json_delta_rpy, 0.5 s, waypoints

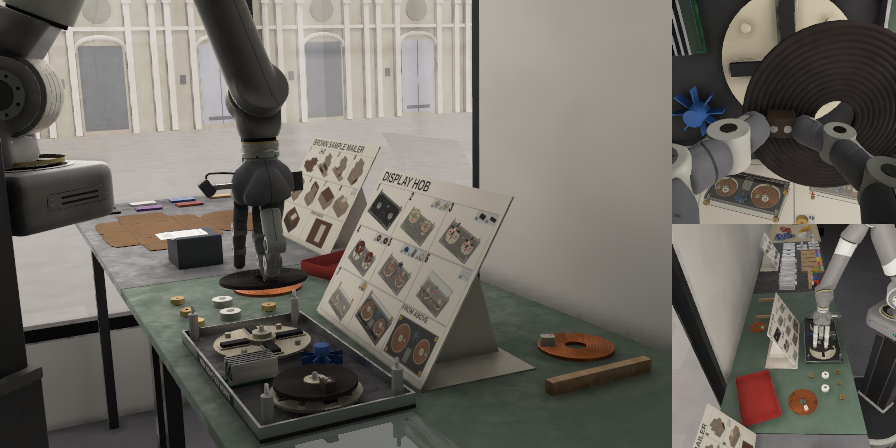R 297 -265 991, -2 -3 -100, 70 71 -3, 15, tips 0 -23 174, 30 96 176, 0 15 177, -30 95 176. Base. Camera -724 -929 1292, 87 46 -19, 46 -89 -4

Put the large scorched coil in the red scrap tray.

{"arm": {"position": {"x": 164.5, "y": 88.6, "z": -6.9}, "rotation": {"roll": 0.8, "pitch": -0.4, "yaw": -28.4}, "grip": 0.00, "thumb": {"thumb_x": 0.0, "thumb_y": 26.8, "thumb_z": -12.6}, "index": {"index_x": 0.0, "index_y": -0.5, "index_z": 0.2}, "middle": {"middle_x": 0.0, "middle_y": -44.2, "middle_z": -27.6}, "ring": {"ring_x": 0.0, "ring_y": 0.5, "ring_z": 0.3}}}
